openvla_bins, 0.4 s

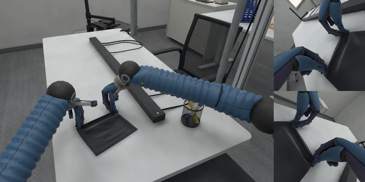R -108 84 875, 5 84 55, -83 -28 49, 4, tips 15 26 144, 24 46 142, 7 45 143, -9 31 70. L -243 137 800, 2 85 53, 21 51 -83, 3, tips 15 -26 144, 25 -43 143, 6 -44 141, -9 -32 69. Camera 589, 0 -82 -57

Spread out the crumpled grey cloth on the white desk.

133 114 110 128 128 128 0 129 143 126 126 122 125 127 122 124 128 129 124 132 114 111 128 128 128 0 129 116 126 126 132 125 127 133 126 128 128 124
